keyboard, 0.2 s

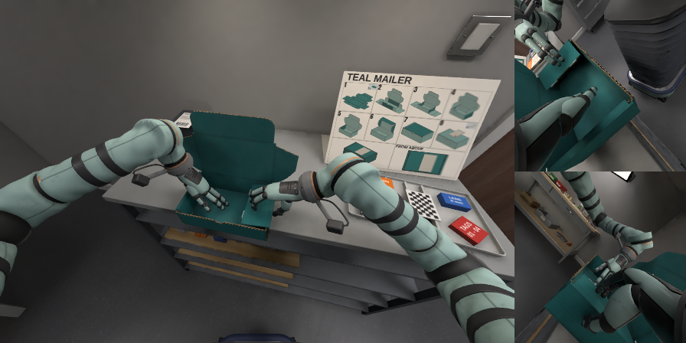R 21 367 229, -31 95 7, -93 -32 20, 41, tips 13 14 105, 18 66 105, 4 68 105. L -178 404 284, -35 93 6, -93 -36 12, 25, tips 47 -87 63, 22 -121 81, 4 -129 86. Base. Head 0 31. Camera 1269, 0 71 70, 100 0 0

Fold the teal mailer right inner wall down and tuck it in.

R> d1 f3 l3 x18 thumb 0 3 -1 index 0 -1 -1 middle 0 -5 -1 L> x15
